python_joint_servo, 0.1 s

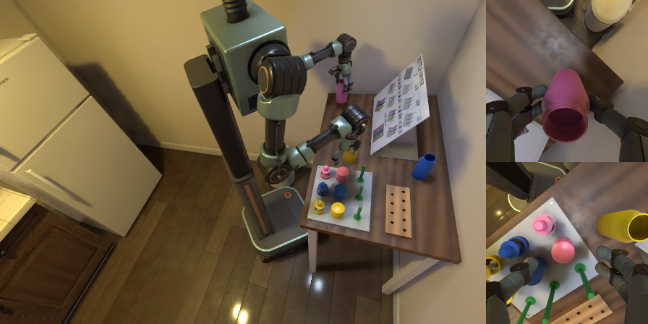R joints -19 3 126 8 -107 -15, 305 -223 156, -2 10 -100, 95 32 1, 73, tips 0 -46 145, 12 45 147, -12 44 146. L joints 28 -5 67 -2 -95 -89, 566 191 135, 0 -4 -100, 1 100 -4, 48, tips 0 33 145, 12 -32 146, -12 -33 147. Torso joints 940. Base. Camera -116 -732 994, 3 64 -77, 92 -32 -23
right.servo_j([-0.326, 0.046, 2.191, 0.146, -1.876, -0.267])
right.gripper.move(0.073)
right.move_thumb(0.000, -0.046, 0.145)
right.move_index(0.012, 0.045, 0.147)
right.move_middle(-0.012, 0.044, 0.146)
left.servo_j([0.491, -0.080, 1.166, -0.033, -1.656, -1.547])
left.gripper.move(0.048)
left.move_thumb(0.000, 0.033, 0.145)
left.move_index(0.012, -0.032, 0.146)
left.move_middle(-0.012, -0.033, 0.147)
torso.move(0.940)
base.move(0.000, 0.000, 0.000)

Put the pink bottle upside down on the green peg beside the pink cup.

right.servo_j([-0.287, 0.091, 2.158, 0.348, -1.883, -0.212])
right.gripper.move(0.074)
right.move_middle(-0.012, 0.045, 0.146)
left.servo_j([0.446, -0.062, 1.253, 0.115, -1.696, -1.541])
left.gripper.move(0.033)
left.move_thumb(0.000, 0.016, 0.141)
left.move_index(0.012, -0.019, 0.144)
left.move_middle(-0.012, -0.018, 0.144)
